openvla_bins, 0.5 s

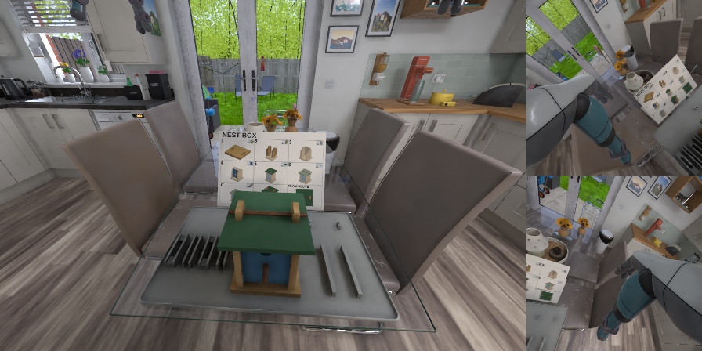R 363 -323 332, 0 86 50, 34 -47 81, 119, tips 21 -14 152, 30 130 154, 6 130 155. L -314 -336 400, 0 86 50, -34 47 -81, 119, tips 21 13 152, 30 -130 154, 6 -130 154. Base. Head 20 30. Camera 492, 0 -86 -51

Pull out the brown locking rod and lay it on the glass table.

128 128 128 128 128 128 255 128 128 128 128 128 128 128 128 128 128 128 128 128 128 128 255 128 128 128 128 128 128 128 128 128 91 99 167 128 128
